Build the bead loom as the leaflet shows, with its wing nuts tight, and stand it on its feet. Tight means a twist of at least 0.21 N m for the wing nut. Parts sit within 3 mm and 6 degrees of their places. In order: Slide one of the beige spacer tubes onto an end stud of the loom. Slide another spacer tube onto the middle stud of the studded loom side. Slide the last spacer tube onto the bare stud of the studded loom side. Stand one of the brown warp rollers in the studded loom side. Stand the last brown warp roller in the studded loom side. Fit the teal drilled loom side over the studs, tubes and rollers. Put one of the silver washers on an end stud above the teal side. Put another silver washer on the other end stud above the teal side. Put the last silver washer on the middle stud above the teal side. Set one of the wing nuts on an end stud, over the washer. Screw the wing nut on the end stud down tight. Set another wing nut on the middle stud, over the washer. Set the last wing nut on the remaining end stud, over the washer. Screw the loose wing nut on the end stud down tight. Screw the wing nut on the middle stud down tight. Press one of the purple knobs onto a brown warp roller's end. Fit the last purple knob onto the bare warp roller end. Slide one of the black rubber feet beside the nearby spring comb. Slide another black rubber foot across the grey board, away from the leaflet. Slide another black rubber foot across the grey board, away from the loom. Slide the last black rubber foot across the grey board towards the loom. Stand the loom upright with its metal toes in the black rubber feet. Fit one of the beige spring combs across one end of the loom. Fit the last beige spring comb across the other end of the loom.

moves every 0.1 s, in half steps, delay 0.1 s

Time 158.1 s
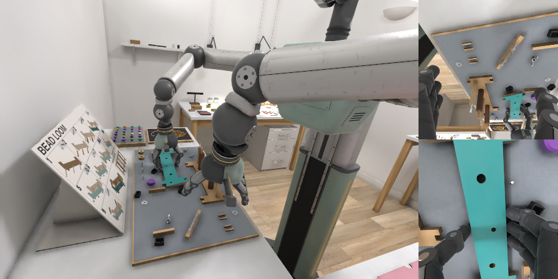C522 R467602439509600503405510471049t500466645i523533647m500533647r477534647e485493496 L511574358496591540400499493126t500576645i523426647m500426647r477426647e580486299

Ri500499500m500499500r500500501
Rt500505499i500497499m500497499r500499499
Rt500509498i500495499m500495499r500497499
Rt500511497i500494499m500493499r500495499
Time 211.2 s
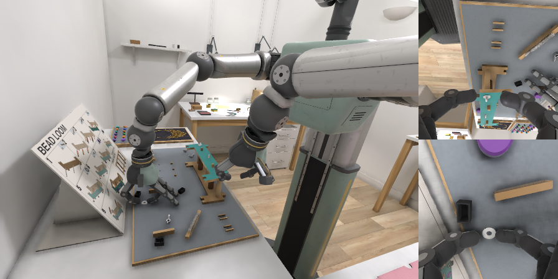C522 R456607384499600499598501518017t500480629i523603629m500515630r477603629e493501441 L525571372488592538404499472029t500524629i523398629m500478631r477398629e587486295

Rt500504500m500495500
R505496503t500504500m500495500
R505488503t500504500m500495500
R503482503t500500499m500499499
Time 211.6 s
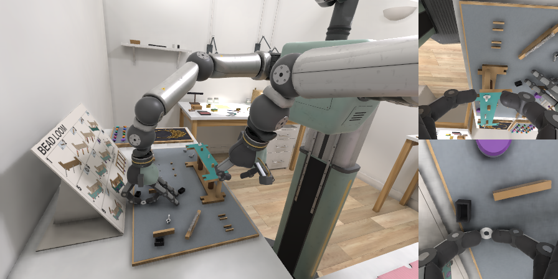C522 R457607384500600499598500518011t500483629i523603629m500512631r477603629e493501441 L525571372488592538404499472029t500524629i523398629m500478631r477398629e587486295

R503478503t500502498i500498502m500495497r500497503
R505478503i500494505m500494496r500494505
R503480503t500504498i500492507m500494497r500494505
Rr500494505
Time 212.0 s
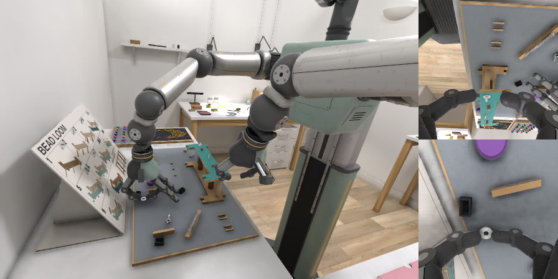C522 R457603384500600499598500518011t500482629i523600632m500511631r477599632e492499442 L525571372488592538404499472029t500524629i523398629m500478631r477398629e587485295

Ri500494505r500494505
Rr500493505
hold
R503496503
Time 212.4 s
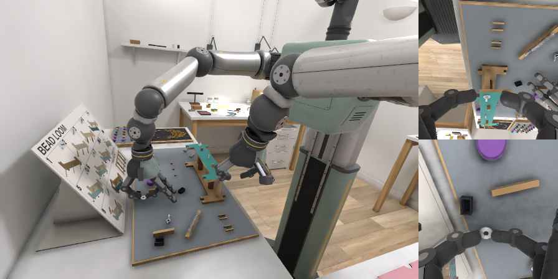C522 R457602384500600499598500518011t500482629i523593637m500511631r477592638e492498442 L525571372488592538404499472029t500524629i523398629m500478631r477398629e587485295

R505492503i500499501r500496503
R505486505r500495503
R508478507
R508470508r500499500e497476507
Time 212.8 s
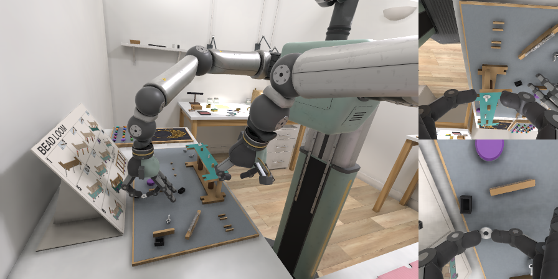C522 R458600384500600499598500518011t500482629i523591639m500511631r477586642e492496444 L525571372488592538404499472029t500524629i523398629m500478631r477398629e587485295

R510464510r500499500
R513462512r500498501
R513462513
R516462515
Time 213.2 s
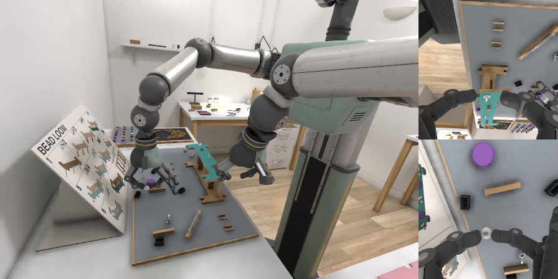C522 R460592386500600499598501518011t500482629i523591639m500511631r477584642e490489448 L525571372488592538404499472029t500524629i523398629m500478631r477398629e587486295

R520462516500498500500
R522462518500496500500
R523464520
R523466522500496500500
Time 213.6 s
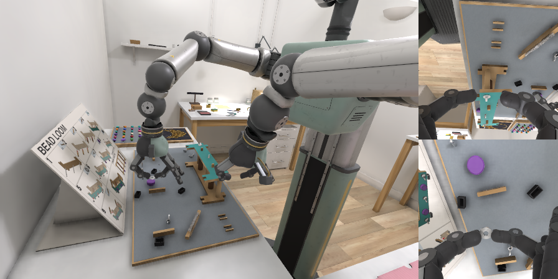C522 R464584389499600499598501520011t500482629i523591639m500511631r477583643e488483454 L525571372488592538404499472029t500524629i523398629m500478631r477398629e587486295

R525468521
R525468521502496500500
R525470521
R526472523500498498500
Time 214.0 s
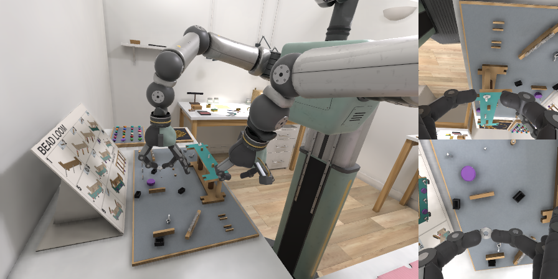C522 R469578393499600500597501523011t500482629i523591639m500511631r477583643e488478460 L525571372488592538404499472029t500524629i523398629m500478631r477398629e587486295

R530478526500496498500
R533482530500496500500
R535486531500496500500
R540492532e498488529
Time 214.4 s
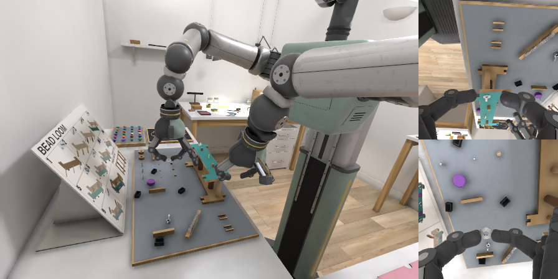C522 R475574398499600499597501525011t500482629i523591639m500511631r477583643e487476466 L525571372488592538404499472029t500524629i523398629m500478631r477398629e587486295

R542498534500498500500
R544498533500496500500
R544498531
R542498532500498498500
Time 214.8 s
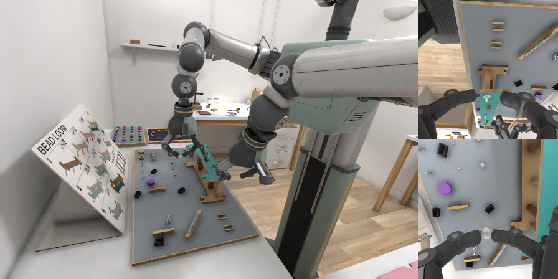C522 R485573406499600499596501527011t500482629i523591639m500511631r477583643e486474475 L525571372488592538404499472029t500524629i523398629m500478631r477398629e587486295

R542498534500496500500
R543498536
R540500534502498500500
R540500534502496498500
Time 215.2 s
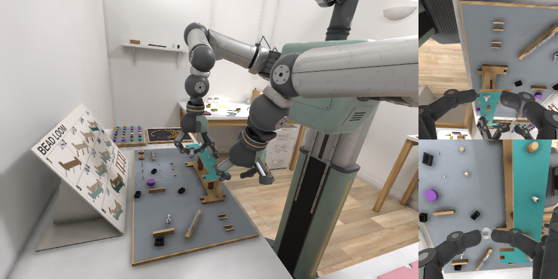C522 R493573412499600499596501529011t500482629i523591639m500511631r477583643e486474480 L525571372488592538404499472029t500524629i523398629m500478631r477398629e587486295

R540498532
R542498532500498500500e502496520
R540502532500498500500e504496518
R535504529
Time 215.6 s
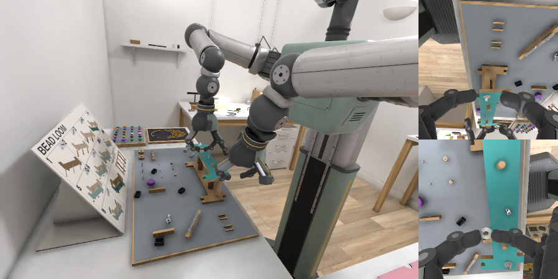C522 R501574419499600499595501531011t500482629i523591639m500511631r477583643e486474485 L525571372488592538404499472029t500524629i523398629m500478631r477398629e587486295

R529506522500498500500
R522510516500498500500
R515512511
R512512508
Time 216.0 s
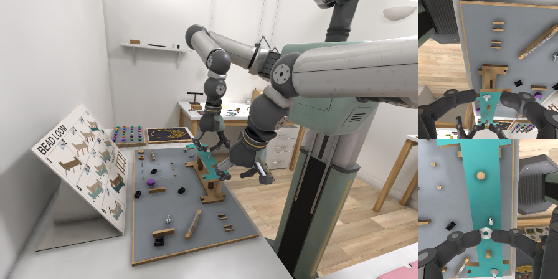C522 R507576424499600499595501533011t500482629i523591639m500511631r477583643e486475487 L525571372488592538404499472029t500524629i523398629m500478631r477398629e587486295

R508512507
R505510505
R505508503
R504506501
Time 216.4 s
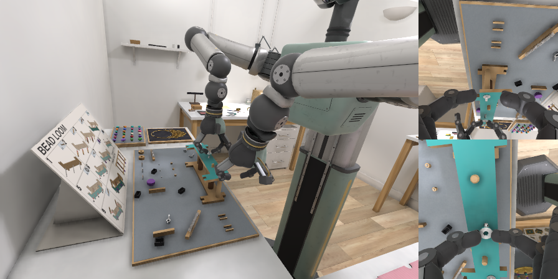C522 R508578424499600499595501532011t500482629i523591639m500511631r477583643e486476487 L525571372488592538404499472029t500524629i523398629m500478631r477398629e587486295

R502502502
hold
hold
R500500502
R500502500
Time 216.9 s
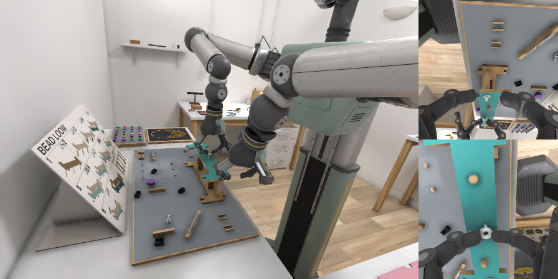C522 R508579424500600499595501533011t500482629i523591639m500511631r477583643e486477487 L525571372488592538404499472029t500524629i523398629m500478631r477398629e587486295

R500504500
R500506500
R500506502
R502506502
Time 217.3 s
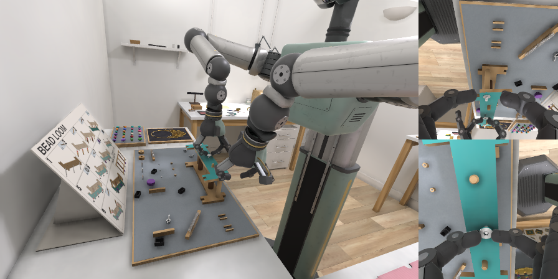C522 R507580424500600499595501533011t500482629i523591639m500511631r477583643e486478487 L525571372488592538404499472029t500524629i523398629m500478631r477398629e587486295

R502506502
R502504502
R502504502
hold
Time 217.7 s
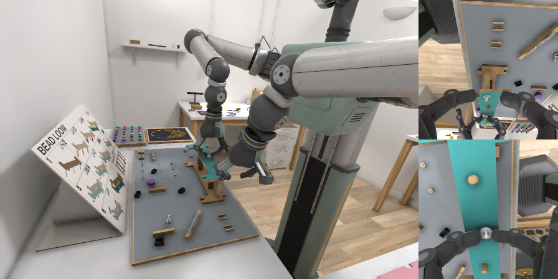C522 R508581424500600499595501532011t500482629i523591639m500511631r477583643e486479487 L525571372488592538404499472029t500524629i523398629m500478631r477398629e587486295

R500502502
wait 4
R502498500
hold
hold
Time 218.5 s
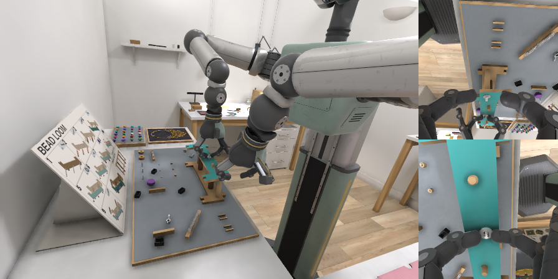C522 R507582424500600499595501533011t500482629i523591639m500511631r477583643e485479486 L525571372488592538404499472029t500524629i523398629m500478631r477398629e587486295

hold
Rt500502499m500497499
Rt500500499i500501500m500499500
Rt500499500m500501500
hold
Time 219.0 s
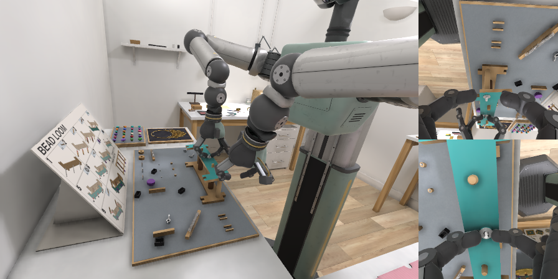C522 R507582424500600499595501533011t500482629i523591639m500511631r477583643e485479486 L525571372488592538404499472029t500524629i523398629m500478631r477398629e587486295

Rt500498500i500500501m500502499
Rt500496500i500505496m500506500r500509495
Rt500493500i500508494m500509500r500513491
Ri500508493m500509500r500512492
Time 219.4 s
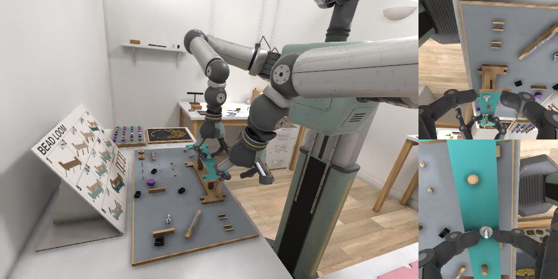C522 R507582424500600499595501533020t500479629i523593637m500516631r477590639e485479486 L525571372488592538404499472029t500524629i523398629m500478631r477398629e587486295

Rt500497500r500510493
Ri500507494r500508494
Rt500501500i500507493m500501500r500505496
Ri500507494
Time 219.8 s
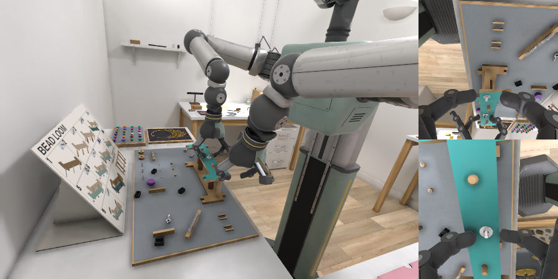C522 R507582424500600499595501533029t500476629i523599632m500522631r477601631e485479486 L525571372488592538404499472029t500524629i523398629m500478631r477398629e587486295

Ri500504496r500502498
hold
R502494502i500501499
R502486502r500502498
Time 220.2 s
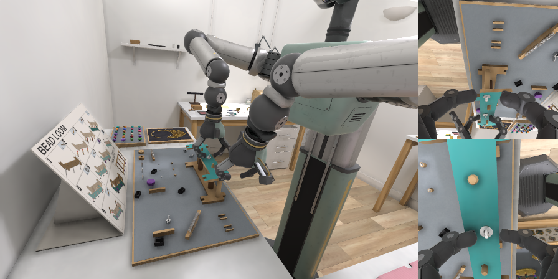C522 R507582424500600499595501533028t500477629i523603629m500522631r477601631e485479487 L525571372488592538404499472029t500524629i523398629m500478631r477398629e587486295

R502476502
R501468504r500503497
R499466506
R498466509
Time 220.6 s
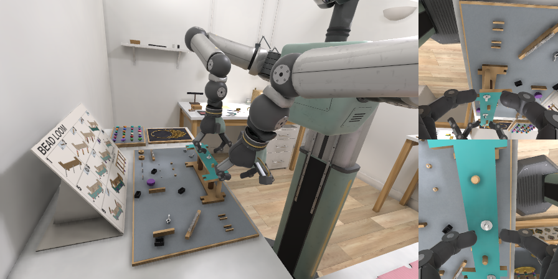C522 R507577425499600499595501533028t500477629i523603629m500522631r477601631e486476488 L525571372488592538404499472029t500524629i523398629m500478631r477398629e587486295

R496468509e507478513
R498474509e506480511
R499484506
hold
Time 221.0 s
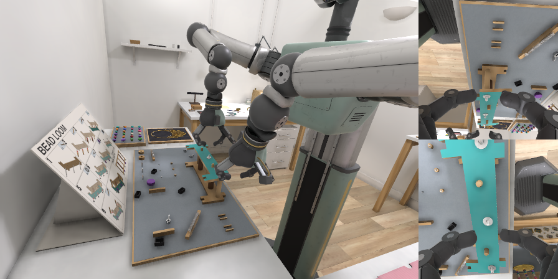C522 R506570426500600499595501532028t500477629i523603629m500522631r477600631e488472492 L525571372488592538404499472029t500524629i523398629m500478631r477398629e587486295

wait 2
Rt500498502m500502502
Rt500487512m500513511
Rt500471517m500532517
Rt500459515m500540514
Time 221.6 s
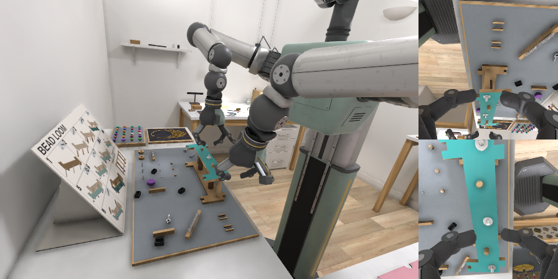C522 R506570426500600499595501532041t500470636i523603629m500530638r477600631e488472492 L525571372488592538404499472029t500524629i523398629m500478631r477398629e587486295

Rt500462507m500534506
Rt500473500m500523499
Rt500485497
hold
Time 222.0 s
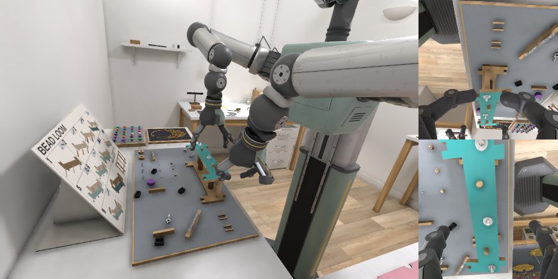C522 R506570426500600499595501533124t500428646i523603629m500571647r477600631e488472492 L525571372488592538404499472029t500524629i523398629m500478631r477398629e587486295

hold
R498498509500494500500t500502500m500497500r500502498
R494500518500488500500t500506500m500493500
R490500529500482500500t500509500m500490500
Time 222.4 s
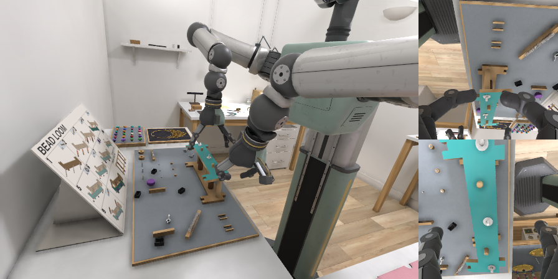C522 R506570427500600499594500535126t500427645i523603629m500571647r477600631e488472494 L525571372488592538404499472029t500524629i523398629m500478631r477398629e587486295

R488500537500476500500t500510499m500489499
R483498545500472500500t500509499m500489499
R480496549500468500500t500508500m500490500
R479496554500466500500t500507500m500490500
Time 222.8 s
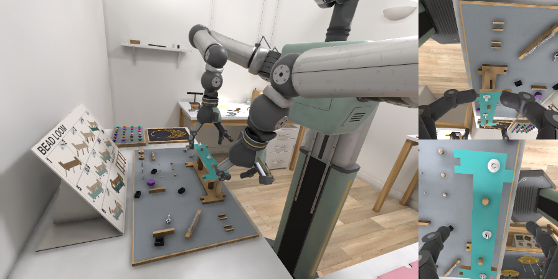C522 R502570435500600499585500552102t500438645i523603629m500557646r477600632e490473504 L525571372488592538404499472029t500524629i523398629m500478631r477398629e587486295

R479498556500466500500t500506500m500489501
R481500555500464500500t500507499m500488500e521504557
R481500553500464502500t500508499m500488500
R481500551500466502500t500508500m500489500
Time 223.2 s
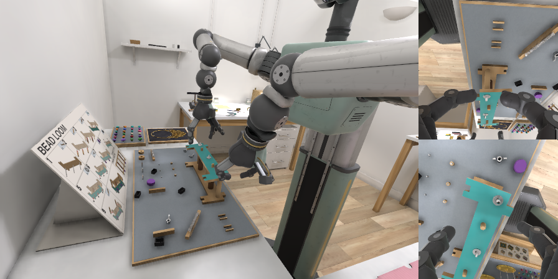C522 R498570446501600499571500571084t500444645i523603629m500546647r477600632e494474515 L525571373488592538404499472029t500524629i523398629m500478631r477398629e587486295

R480500549500466500500t500509500m500489500
R478500550500466500500t500509500m500489500
R477500552500466500500t500509500m500488500
R479500552500466502500t500509500m500488500
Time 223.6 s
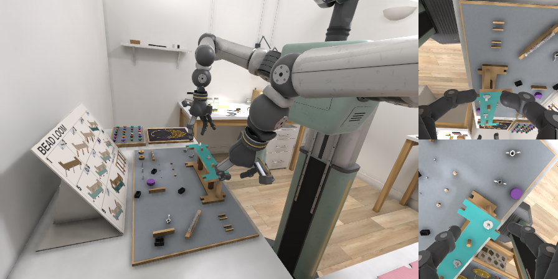C522 R492571458501600499547501588059t500454645i523603629m500532647r477600632e501478529 L525571372488592538404499472029t500524629i523398629m500478631r477398629e587486295

R481500551500464502500t500509500m500488500
R482502549502464500500t500511500m500493500
R485504542500464500500t500512500m500494500
R487508536500464502500t500512500m500496500e519508522
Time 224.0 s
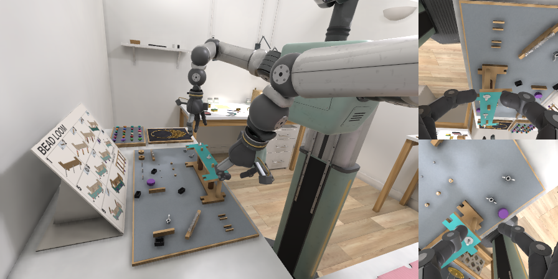C522 R488571468501600499525501597039t500463645i523603629m500520647r477600632e505482536 L525571373488592538404499472029t500524629i523398629m500478631r477398629e587486295

R490512529500466502500t500512500
R493512524500466500500t500512500
R495514524502466500500t500502499i500499501m500495498
R493516524500466502500t500505498i500496503m500490496r500501499
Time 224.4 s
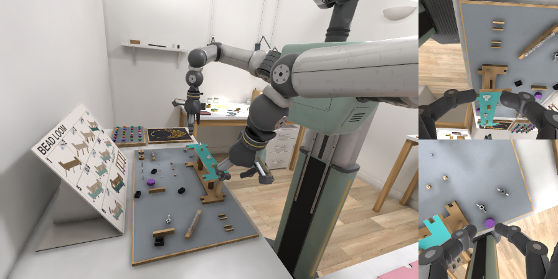C522 R486574474501600499499502600022t500476645i523603629m500517647r477600632e509484541 L525571373488592538404499472029t500524629i523398629m500478631r477398629e587486295

R493516522500466500500t500503500i500499500m500501500r500503497
R495516522500464500500t500502500i500501499m500500501
R493516524500464502500t500505499i500499501m500497499r500502498
R493516524500464502500t500500501i500502499m500503501r500504497
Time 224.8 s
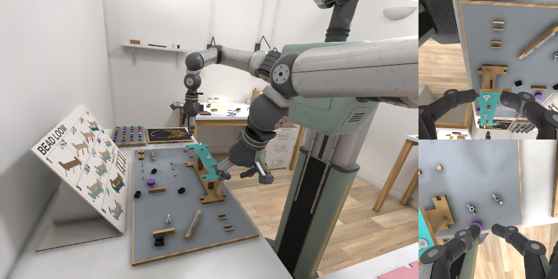C522 R484578479501600499473501596015t500480645i523601630m500513646r477599632e512487544 L524571373488592538404499472029t500524629i523398629m500478631r477398629e587486295

R495516522500466500500t500500501m500502500
R494516518500466500500t500501501m500505502
R495518515500466500500
R498524511500466500500e500500502
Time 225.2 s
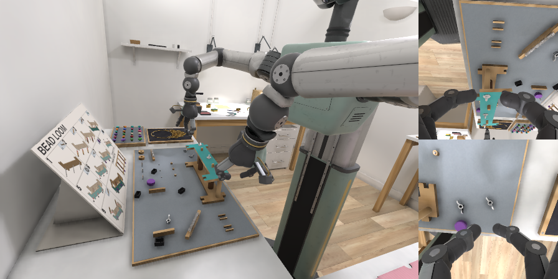C522 R482582484501600499446501584016t500481645i523603629m500515646r477602630e514491547 L525571373488592538404499472029t500524629i523398629m500478631r477398629e587486295

R500530508500466502500m500501500e495498497 Le498494500
R499532504500466502500
R500536502500470500500
R500534500500476500500e490514494
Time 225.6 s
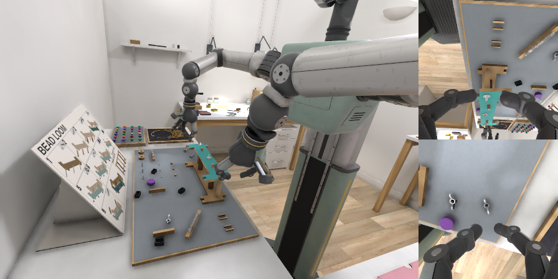C522 R482588486501600500428501570016t500483645i523603629m500516647r477603629e514491547 L524571373488592538404499472029t500524629i523398629m500478631r477398629e587485295

R502530498500482500500
R504526499500490500500
R504520499498496502500
R504514499
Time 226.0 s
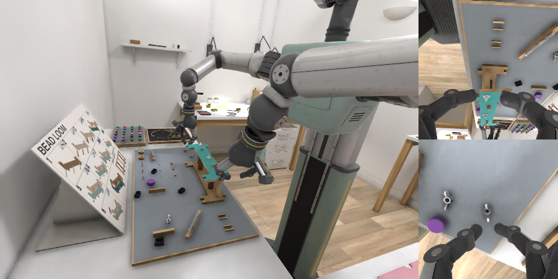C522 R481596486502600500419501559016t500483645i523603629m500516647r477603629e512493545 L524571373488592538404499472029t500524629i523398629m500478631r477398629e587485295

R504508499500500500500e495510497
R502502500
hold
hold
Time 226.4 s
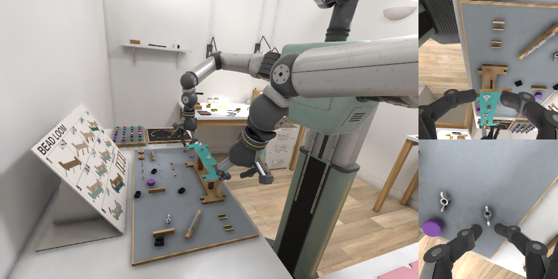C522 R482598486502600500419501559016t500483645i523603629m500516647r477603629e512495545 L524571373488592538404499472029t500524629i523398629m500478631r477398629e587485295

hold
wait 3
R503498497
hold
hold
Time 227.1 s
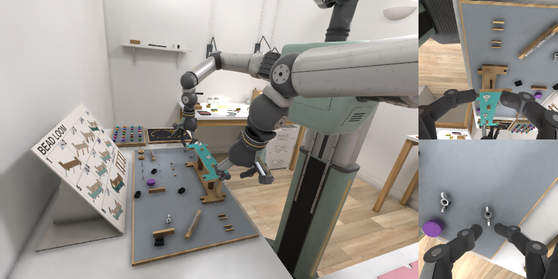C522 R482598485502600500419501559016t500483645i523603629m500516647r477603629e512495545 L524571373488592538404499472029t500524629i523398629m500478631r477398629e587485295

hold
R500502502
R500508502
R502514502
R502516500
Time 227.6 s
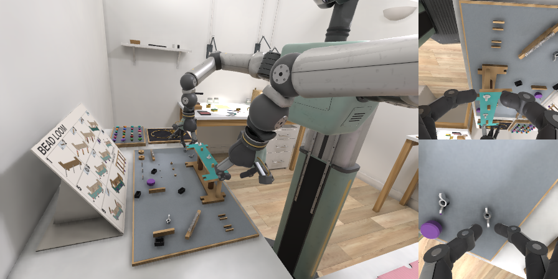C522 R482600486502600500419501559016t500483645i523603629m500516647r477603629e511495545 L524571373488592538404499472029t500524629i523398629m500478631r477398629e587485295

R500514500
R502510500
R502506500
hold
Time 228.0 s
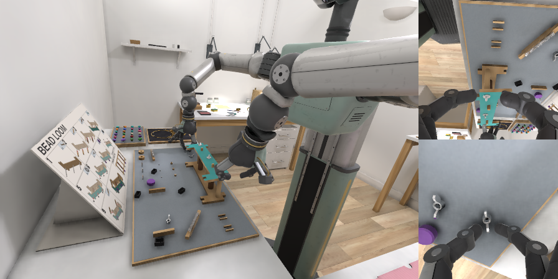C522 R481603486502600500419501559016t500483645i523603629m500516647r477603629e511496544 L524571373488592538404499472029t500524629i523398629m500478631r477398629e587485295

R502498500
hold
Rt500502500m500498500
Rt500505500m500495500
Rt500505500
Rt500505500m500495500
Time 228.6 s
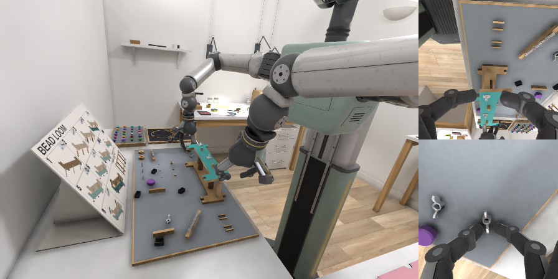C522 R481603486502600500419501559009t500486645i523603629m500513647r477603629e511496544 L524571373488592538404499472029t500524629i523398629m500478631r477398629e587485295

Rt500505500m500495500
Rt500505500m500495500
Rt500505500m500495500
Rt500502499m500497499
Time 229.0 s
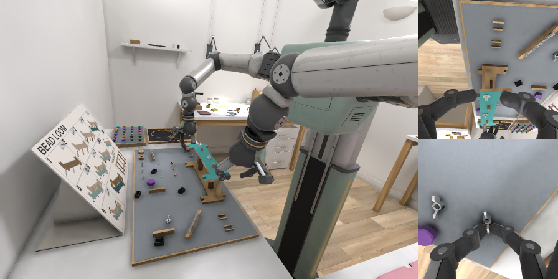C522 R481603486502600500419501559001t500490645i523603629m500509647r477603629e511496544 L524571373488592538404499472029t500524629i523398629m500478631r477398629e587485295

Rt500505497i500498502m500491495r500497503
Rt500509495i500494505m500485492r500494505
Rt500510495i500492506m500484492r500494505
Ri500493506r500494505
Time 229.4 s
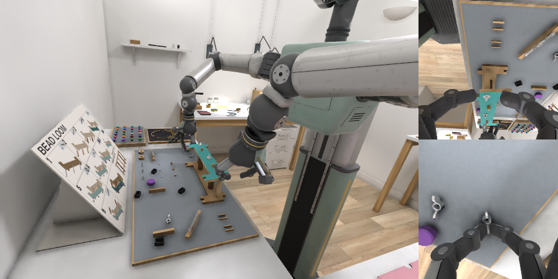C522 R481603486502600500419501559000t500491644i523598633m500507646r477598633e511496544 L524571373488592538404499472029t500524629i523398629m500478631r477398629e587485295

Ri500494505r500494505
Ri500493505r500494505
Ri500494504r500494504
hold
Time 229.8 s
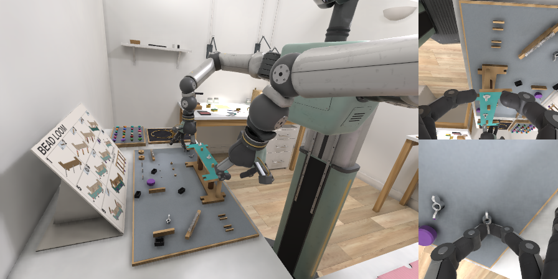C522 R481603486502600500419501559000t500491644i523591639m500507646r477592638e511496544 L524571373488592538404499472029t500524629i523398629m500478631r477398629e587485295

R502494500i500496502r500497502
R502490500i500495503r500495503
R502484500
R504480499i500495502r500497502
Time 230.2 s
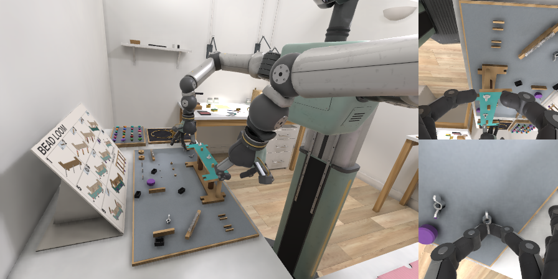C522 R481601486501600500419501559000t500491644i523585642m500507646r477586642e511495544 L524571373488592538404499472029t500524629i523398629m500478631r477398629e587485295

R504476499i500497501r500498501
R504476499
R504476499i500496502
R502478500r500499501
